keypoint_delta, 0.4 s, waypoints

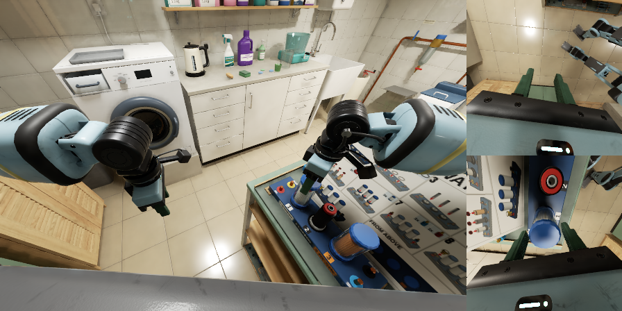R 230 383 271, 0 100 0, -69 0 -72, 66. L -183 380 203, 0 100 0, 32 0 -95, 42. Base. Head 3 45. Camera 1395, 0 71 71, 100 0 0

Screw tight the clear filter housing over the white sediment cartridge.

R500500500499500462500500538 L500500500 B500500500
